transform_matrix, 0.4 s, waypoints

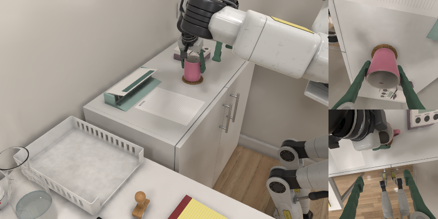R 511 46 983, 0 0 -100, 0 -100 0, 124. L 651 17 866, 1 -34 -94, 100 3 0, 78. Camera 170 1058 1469, 42 -68 -60, -85 -52 0
right matrix: 1.000 0.000 0.000 0.511 0.000 -1.000 0.000 0.046 0.000 0.000 -1.000 0.983; gripper: 0.124
left matrix: -0.029 1.000 0.006 0.651 0.939 0.029 -0.343 0.017 -0.343 -0.005 -0.939 0.866; gripper: 0.078

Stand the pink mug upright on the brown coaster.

right matrix: 1.000 0.000 0.001 0.510 0.000 -1.000 0.000 0.046 0.001 0.000 -1.000 0.983
left matrix: -0.034 0.999 0.005 0.650 0.938 0.033 -0.345 0.018 -0.345 -0.007 -0.939 0.862; gripper: 0.062
